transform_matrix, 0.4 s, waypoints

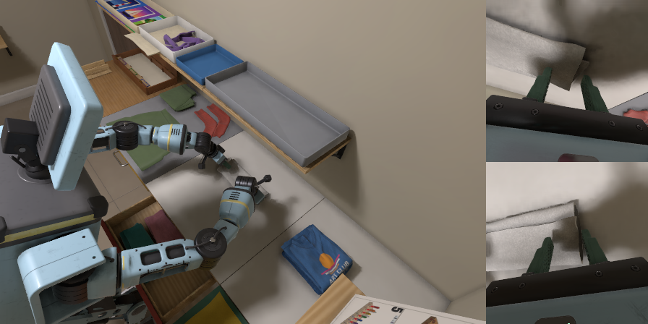R 730 -187 797, 46 12 -88, 3 -99 -12, 48. L 732 51 797, 47 -12 -88, 3 99 -12, 49. Base. Camera 201 -669 1831, 44 49 -75, 77 -64 3
right matrix: 0.885 0.034 0.463 0.730 -0.025 -0.992 0.121 -0.187 0.464 -0.119 -0.878 0.797; gripper: 0.048
left matrix: -0.884 0.032 0.467 0.732 -0.028 0.992 -0.122 0.051 -0.467 -0.120 -0.876 0.797; gripper: 0.049
base: 0.000 0.000 0.000

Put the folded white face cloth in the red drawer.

right matrix: 0.883 0.033 0.467 0.733 -0.024 -0.993 0.115 -0.189 0.468 -0.113 -0.876 0.784
left matrix: -0.884 0.032 0.467 0.736 -0.028 0.992 -0.121 0.055 -0.467 -0.120 -0.876 0.785
